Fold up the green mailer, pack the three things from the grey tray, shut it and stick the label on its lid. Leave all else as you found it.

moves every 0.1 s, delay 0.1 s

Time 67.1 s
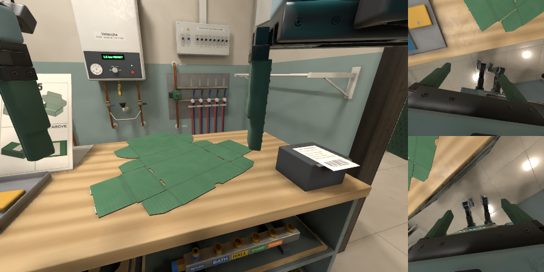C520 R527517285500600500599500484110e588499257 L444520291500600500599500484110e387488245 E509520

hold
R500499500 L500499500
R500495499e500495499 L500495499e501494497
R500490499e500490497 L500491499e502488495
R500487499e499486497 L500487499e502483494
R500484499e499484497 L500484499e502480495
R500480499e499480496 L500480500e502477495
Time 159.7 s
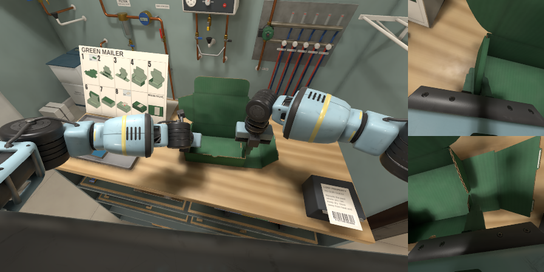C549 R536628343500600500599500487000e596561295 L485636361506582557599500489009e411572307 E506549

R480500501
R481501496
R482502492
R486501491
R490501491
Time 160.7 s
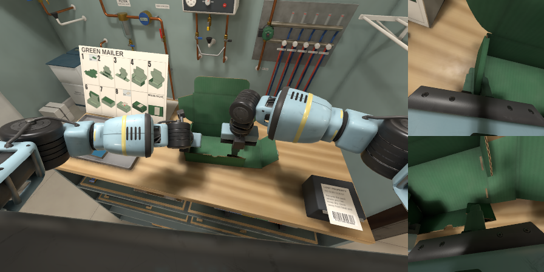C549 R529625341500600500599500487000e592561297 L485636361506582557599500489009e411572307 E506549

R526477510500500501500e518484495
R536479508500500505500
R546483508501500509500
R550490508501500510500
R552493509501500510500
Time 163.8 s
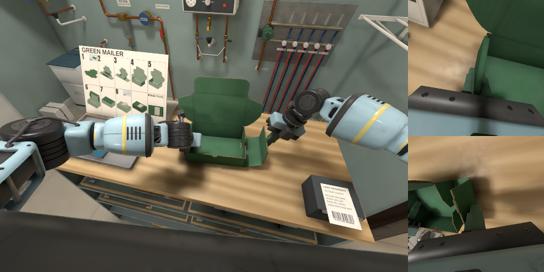C549 R556624350474596503596527488007e612561286 L485636362506582557599500489009e411572307 E506549

R487487503498500482500
R486489503498500484528
R482491503498500490500
R479494504499500497518
R478497504
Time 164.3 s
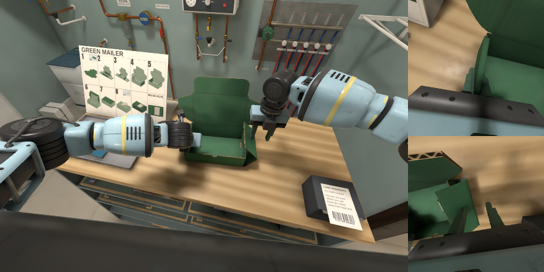C549 R548617350500600500599500487050e599554294 L485636361506582557599500489009e411572307 E506549

R478499504
R486500503
hold
R500501501
hold
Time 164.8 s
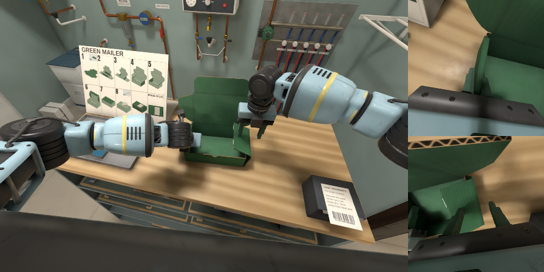C549 R541616351500600500599500487058e594554296 L485636361506582557599500489009e411572307 E506549

R500502501501500502503
R498507503507500513503
R497511505513501524495
R497514505515503526500e541523472
R495513505515504522496e531521475
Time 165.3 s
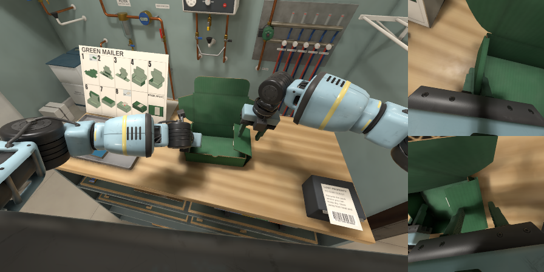C549 R540619352477596513596525488054e607561288 L485636361506582557599500489009e411572307 E506549

R491510506513504511500e516514485
R488509506510504501500 L500509502
R486511507508503495500
R488514506506502491500
R494517505503501486500
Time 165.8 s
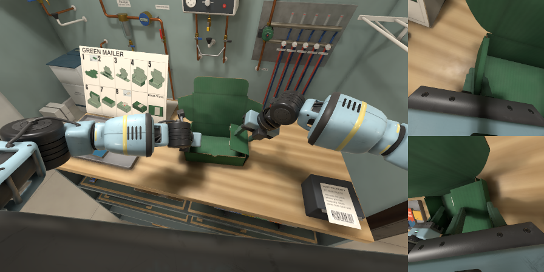C549 R535620355470589535593536489049e609563288 L485636362506582557599501489009e411572308 E506549

R499519505500501482500
R500522505500501481500
R501525505502500482503
R503528505505500486503e483505508
R506531506507500492488
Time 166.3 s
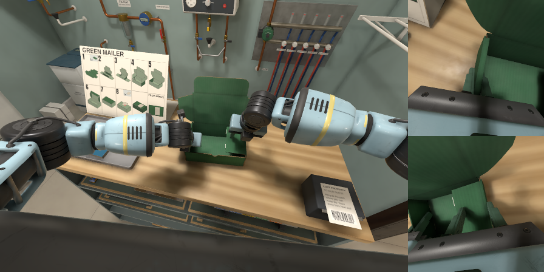C549 R533622355504591541599502487053e597559296 L485636363506582557599500489009e412572308 E506549

R509535507508500497500
R501503505499500501500 L501503504499500500500
R501503505496500501506
hold
hold
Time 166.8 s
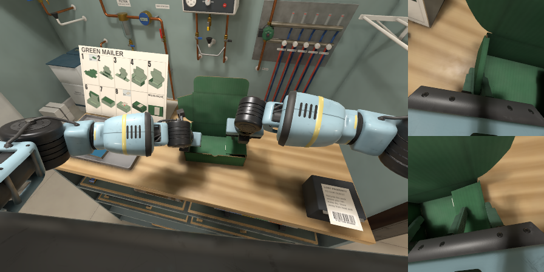C549 R534621354509589544599497487048e596559294 L485636361506582556599500489009e411571306 E506549

hold
R500504500
hold
hold
hold
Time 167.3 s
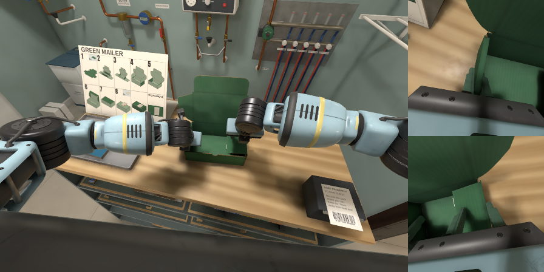C549 R534621355507589545599498487048e597559294 L485636362506582556599500489009e411571307 E506549

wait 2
R505503500497499510514 L500505501504501500500
R510502500495498519500 L500507501506501500500
R512506500493498524500e533509478
R507509500493498524494 L500509501
R501508501496499517500
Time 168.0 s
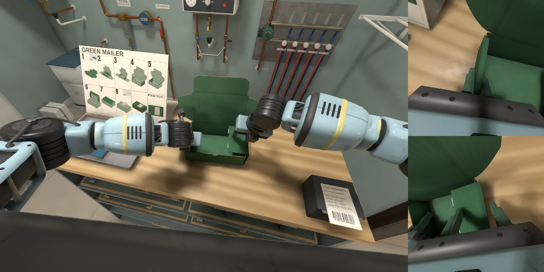C549 R537623355477590537595529489056e609563287 L485636363506581558599500489009e411572307 E506549

R495506501498499508492
R492503502
R491503502500500500495
R493504502500500496500
R495504502500500492500
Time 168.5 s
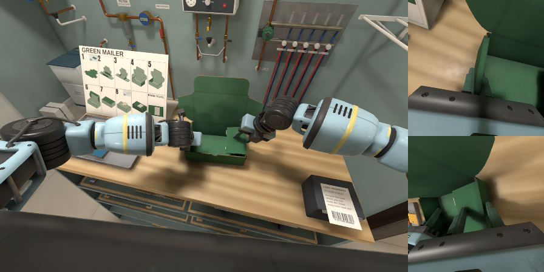C549 R535624355471589535593535489044e608565287 L485636363506582557599500489009e411572307 E506549

R495505502499500487500
R496506502499500483500
R497508501501500483500
R498510500502500485503e479494512
R498509500501500491500
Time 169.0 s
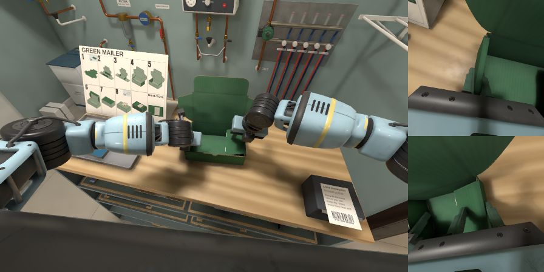C549 R534625356495593536599509489046e598561294 L485636363506582557599500489009e411572307 E506549

R499506501500500496494
R500504501500500499500
hold
R498503501
hold
hold
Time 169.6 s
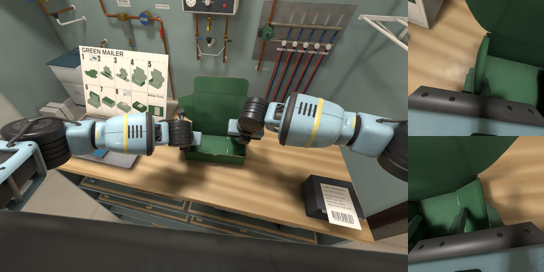C549 R534627356501593537599503488044e596561295 L485636363506582557599500489009e411572307 E506549

R499507502503500498496
R500511503507500496490
R501513503509500497500
R499513502508499500500
R499511502505500501500
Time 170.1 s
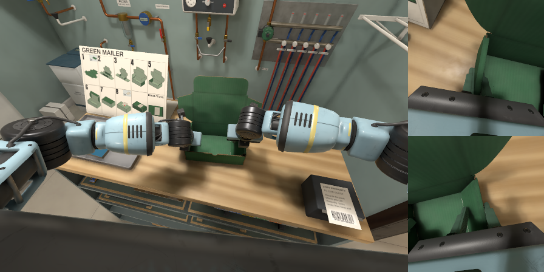C549 R535630357506587548599499488035e597563294 L485636363506582557599501489009e411572307 E506549

hold
hold
hold
R501507501504500500490
R503512502507500499490
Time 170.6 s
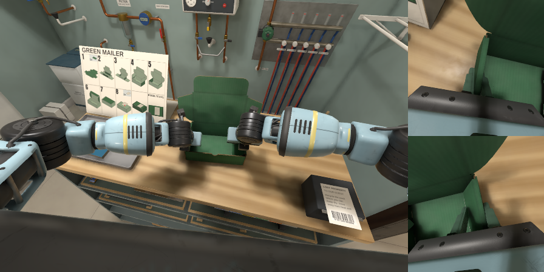C549 R536632357507585553599500488027e597564293 L485636363506582557599501489009e411572307 E506549

R503513503508499499485
R503511503507500499490
R503510502504500500490
R505509501501500500490 L501508501505501499500
R506508501499501500490
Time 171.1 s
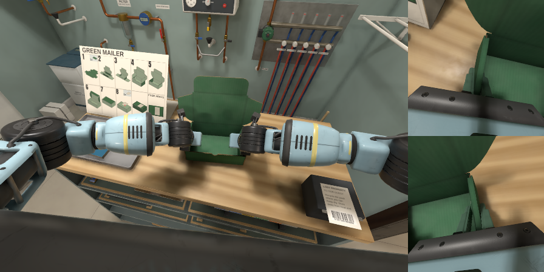C549 R538634357506580560599501489019e600567291 L485636363506582557599500489009e412572307 E506549

R506507501499501499500
hold
R504505501499501498492
R502504501499501499494
R502504501500500499495
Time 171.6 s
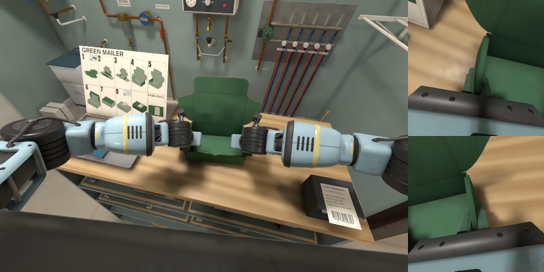C549 R539635357507580560599500489009e601568291 L485636363506582558599500489009e411572307 E506549

R502504501500500499495
hold
R502504501499501500500
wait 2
R501508501e498500502
R501513501
R502517501
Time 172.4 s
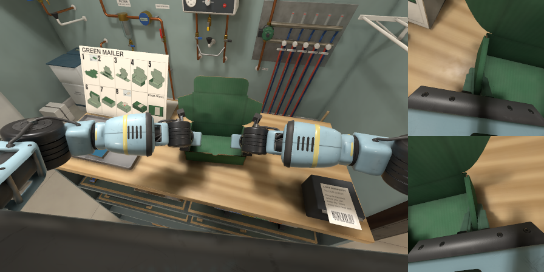C549 R539635357506580559599500489009e600567291 L485636363506582557599500489009e411572307 E506549

R502521501499501500505
R502522501
hold
R502517502501500500500
R502516502501500500514
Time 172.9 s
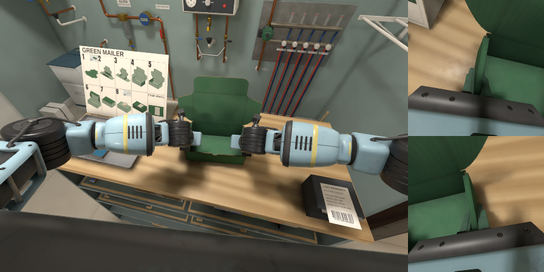C549 R539636358507581558599500489010e600568292 L485636363506582557599500489009e411572308 E506549

hold
R503514503503500499487
R503514503
hold
hold
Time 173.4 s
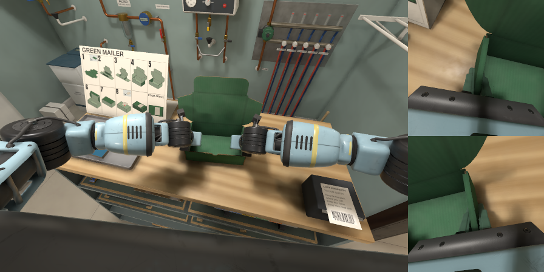C549 R539637357506582557599501489011e600568292 L485636363506582557599500489009e411572307 E506549

hold
hold
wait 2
R503507503503501499518
R502498502
R500481495e506490499
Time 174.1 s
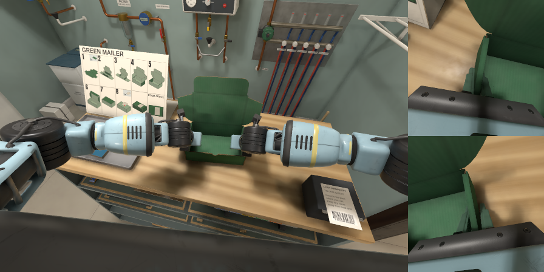C549 R539635356507582557599500488029e600567291 L485636362506582558599500489009e411572307 E506549

R498462487503500499500e510480499
R497452485e511475499
R501455487499500501500e512476497
R513463497492499508500
R527472506484497515500
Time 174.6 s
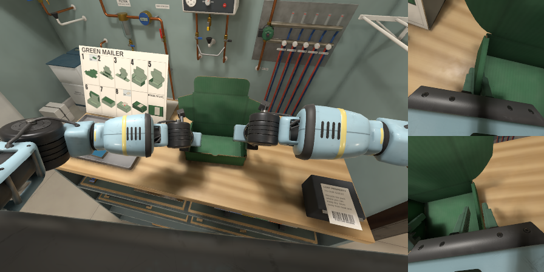C549 R540614351502583555599504489029e608556289 L486636362507581558599500488009e411572307 E506549

R533475509481496518500
R532474509481496519500
R530474509481496520500
R528476509482496519500
R518486506489498512500
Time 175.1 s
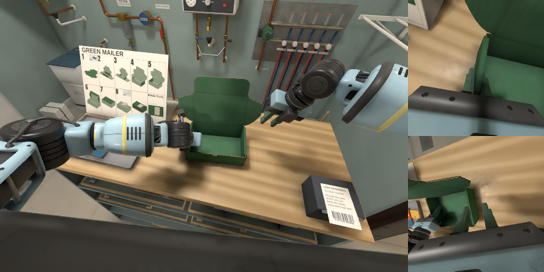C549 R557599355468592523593535489029e620551280 L485636362507581558599500488009e411572307 E506549

R506496502496499504500
hold
hold
hold
hold
R500503501
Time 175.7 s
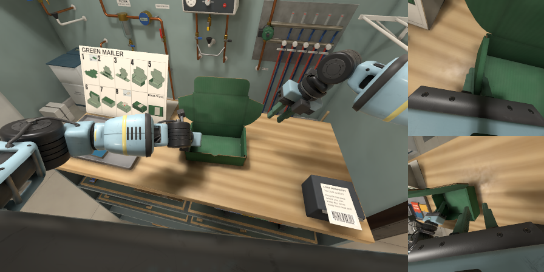C549 R558598355465592520592538489029e620551280 L485636362507581558599500488009e411572307 E506549

hold
hold
hold
L499511501503499500505
L499513501
L499513500
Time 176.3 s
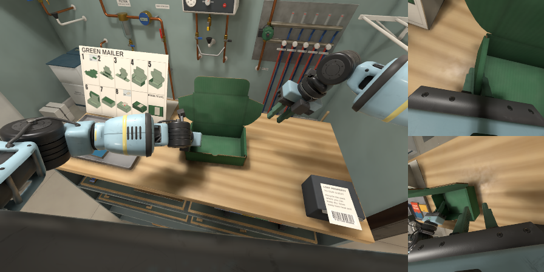C549 R558598355465592520592538489029e620551280 L485636363507581558599500488009e411572307 E506549

L499513500504499500514
hold
L499513500504500500488
R500501501
L498513500
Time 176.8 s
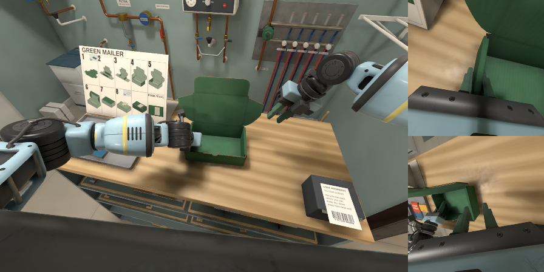C549 R558598355465592520592538489029e620551280 L486636363507581558599500488011e411572307 E506549

hold
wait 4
L499505502503499500517
L499496502
L497479497
L496461489e488481501
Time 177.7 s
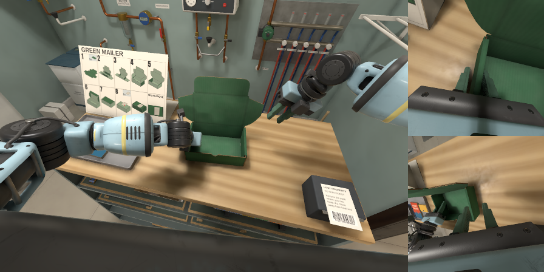C549 R558598355465592520592538489029e620551279 L485630361507580559599500489028e409571306 E506549

L497453483e488475502
L494458485
L475475494
L454492503
L443500506e455491476
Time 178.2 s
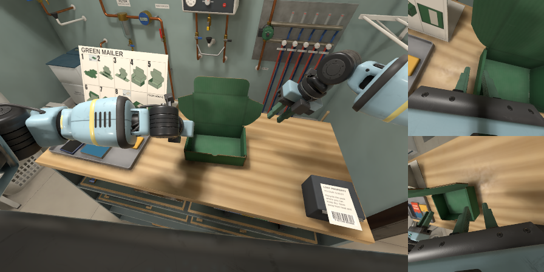C549 R558598355465592520592538489029e619551280 L474615357507579561599500489028e396562303 E506549

L441499505500500500540e455488472
L443499504498501501540
L443501505495501501540
L442501506489502502540
L440500505483504504540
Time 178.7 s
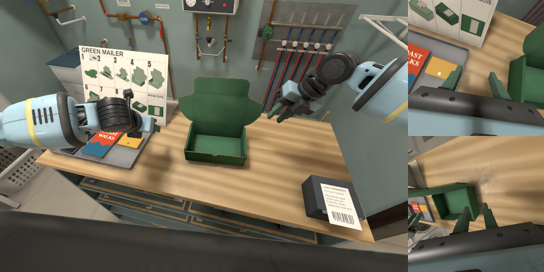C549 R558598355465592520592538489029e620551280 L442615360506584554599501487075e376556287 E506549

L439499503481505504535e485484485
L439501501480505504500e491487491
L440504503480505504500
L442508505479505505500
L442512505479505505500
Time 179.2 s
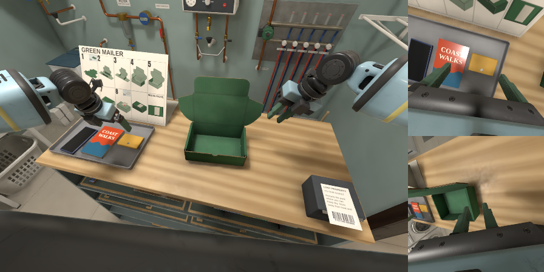C549 R558598355465592520592538489029e620551280 L409616362503598519597501477110e372551284 E506549

L447514504481504504500
L468510501489503503500
L490505500
L499501500500500501500
L500501500
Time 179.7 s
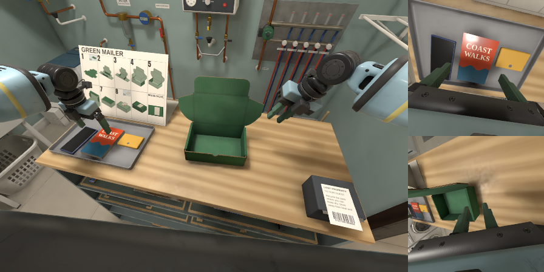C549 R558598355465592520592538489029e620551280 L394619362500600501596500473110e375552288 E506549

L500503499
L499513495499500501500
L497522490
L497527489499501500500e497506496
L497527490
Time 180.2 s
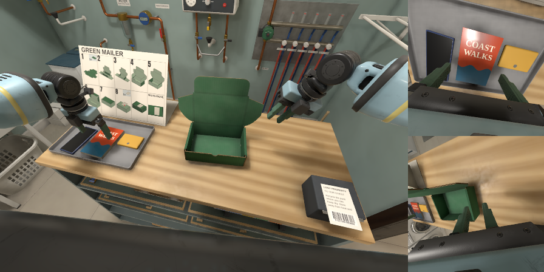C549 R558598355465592520592538489029e620551280 L393629359500600500596500472110e375554287 E506549

L498524494
L498522497
L500517501
L500513501
L501507501
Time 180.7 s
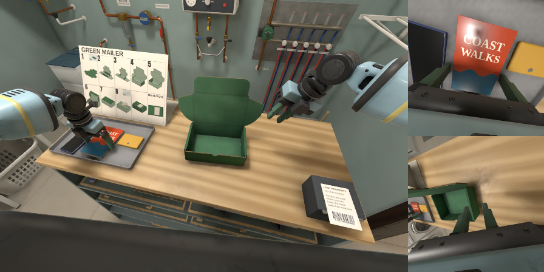C549 R558598355465592520592538489029e620551280 L393638358500600500596500472110e375558287 E506549

L501504500
hold
hold
L500500500500500500460
L500500500500500500460
L500500500500500500460
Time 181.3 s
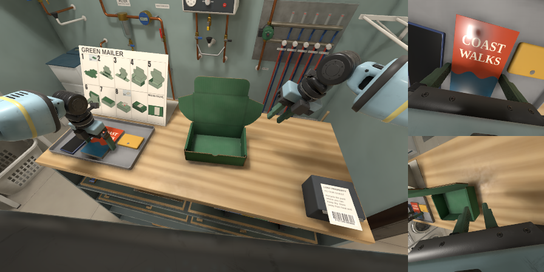C549 R558598355465592520592538489029e620551280 L393639358500600500596500472100e376559287 E506549

L500501500500500500490
L500499500500500500490
L500491500500500500490
L501479500
L506466500
L511461499
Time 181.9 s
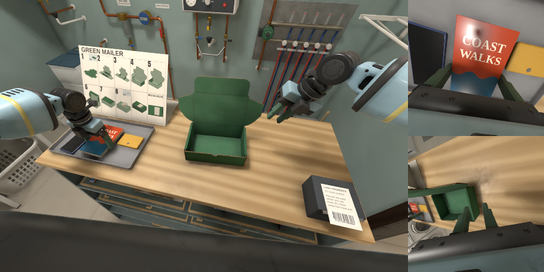C549 R558598355465592520592538489029e620551280 L394630358500600500596500472099e374556286 E506549

L508474499
L503491500
hold
hold
hold
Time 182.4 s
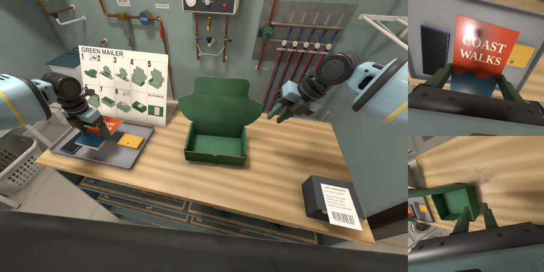C549 R558598355465592520592538489029e620551280 L396624357500600500596500472099e374553285 E506549

hold
L501499499
L501499499e500496500
hold
hold
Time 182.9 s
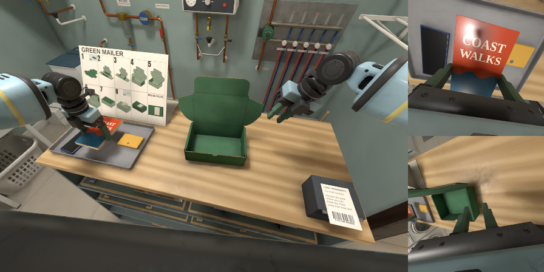C549 R558598355465592520592538489029e620551280 L397623358500600500596500472099e374553286 E506549

hold
hold
L527492500500518500500
L554485500500535500500
L566482500500542501500
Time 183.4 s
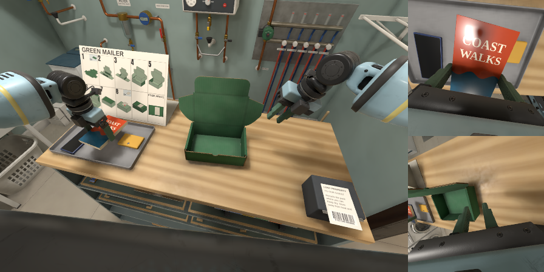C549 R558598355465592520592538489029e620551280 L408621358500600500586500448099e377552289 E506549

L564483499500542500500e521493521
L563488498500542499500e524493522
L562493497500542500500e527497523
L565497496500542500500e532500524
L568499495500540500500e537501524
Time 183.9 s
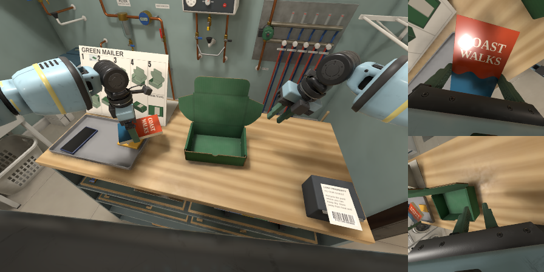C549 R558599355465592519592538489029e620551280 L443615356499600500522500402099e390550301 E506549

L570500496500531499500e543501524
L569502497500520499500e548503523
L567501497500510500500e549503520
L565499498e552502516
L567500498e556503513
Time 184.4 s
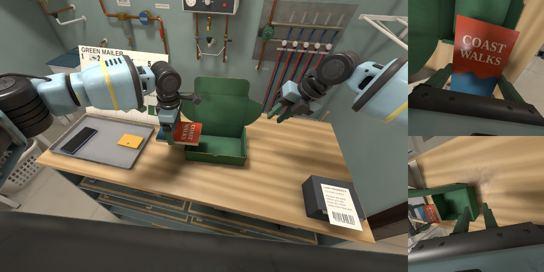C549 R558598355465592520592538489029e620551280 L484615354499600500488500401099e417551312 E506549

L567502499e560504508
L559517501e558511503
L549527505e553516498
L526534504e533520497
L506533503e512518497
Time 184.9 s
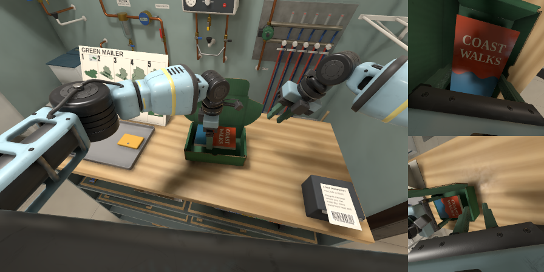C549 R558599355465592519592538489029e619551280 L508626355499600500488500401099e445558314 E506549

L497532503e503517497
L496530501e503516496
L498522500e503511497
L500511500
L500505500
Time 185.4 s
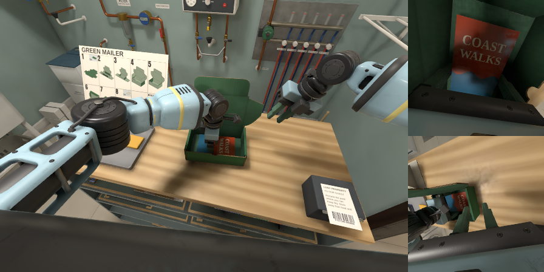C549 R558598355465592520592538489029e620551280 L507639356499600500488500401099e447565312 E506549

L500501500500500500514
L499501500500500500506
L499498500
L499488500
L499474499
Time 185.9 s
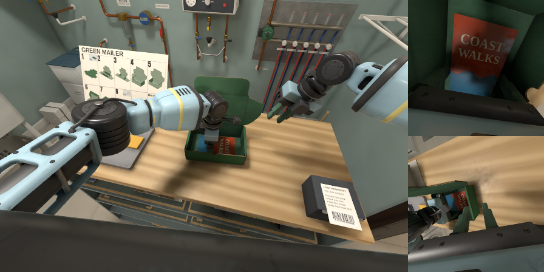C549 R558599355465592519592538489029e620551280 L507635356500600500488500401105e446564312 E506549

L498455497
L493444496
L473454498e466473504
L451473501e451481501
L439488504e445491497
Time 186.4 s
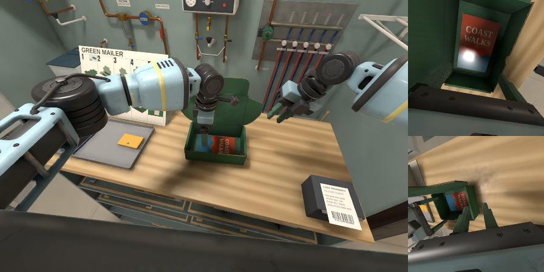C549 R558599355465592520592538489029e619551280 L496615355500600501488501401105e430551315 E506549

L437497505499500500481e447497492
L437500506e450498489
L437499505500499500500e453498486
L435501504499493500500e454499483
L435502504500486500500e457499481
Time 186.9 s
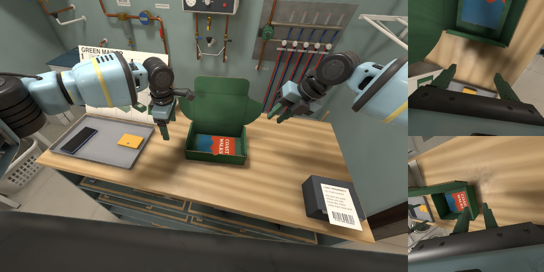C549 R558598355465592520592538489029e620551280 L461614358500600500492500400086e403550308 E506549

L436503504500480500500e461500480
L437500505500475500500e465499479
L437499505500473500500e470499480
L437501506499473501500e474500481
L437502505500474501500e477500481
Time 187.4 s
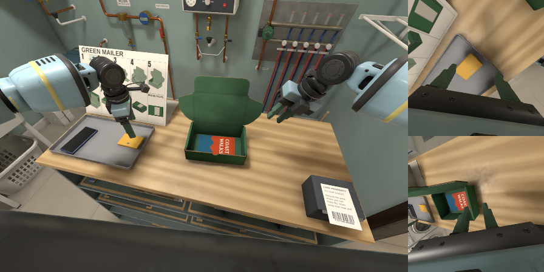C549 R558598355465592519592538489029e620551280 L423614360500600500541500409086e384549296 E506549

L436503504500473500500e478500481
L437503504500473500500e482500483
L439507504500474500500e488503488
L438506507500473500500e492502491
L437506507500473501500
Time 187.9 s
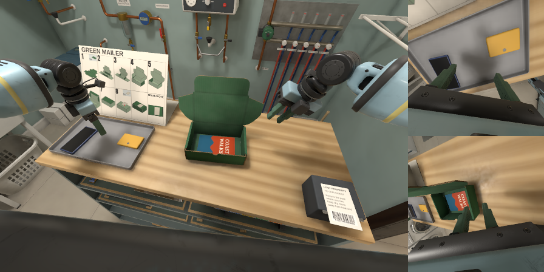C549 R558598355465591520592538489029e620551280 L392616363501600500578500437086e376550288 E506549

L435510506500473501500
L439507506501476500500
L462505502500485501500
L488502501500495501500
hold
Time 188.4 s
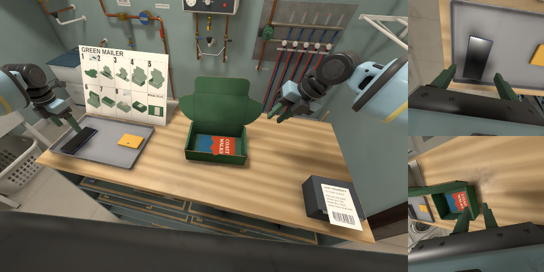C549 R558598355465592520592538489029e620551280 L367620365500600500595500468086e377553289 E506549

hold
hold
hold
L502522500500501500500
L503542499
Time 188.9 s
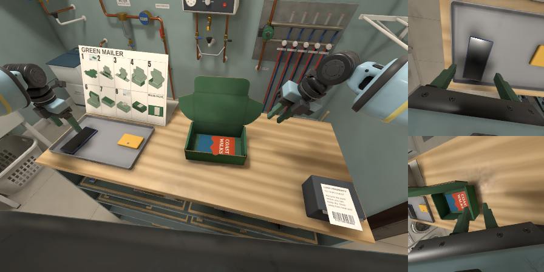C549 R558598355465592520592538489029e620551280 L368626365500600500594500466086e377554290 E506549

L502541499500501500500
L499525500
L499516500
L500511499
L500506500
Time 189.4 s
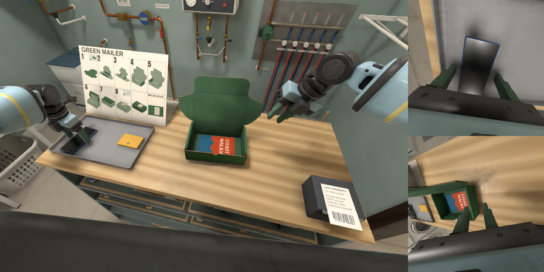C549 R558598355465592520592538489029e620551280 L368638364500600500594500466086e381561291 E506549

hold
L501500500
L501500500500500500460
L500500500500500500460
L500500500500500500460
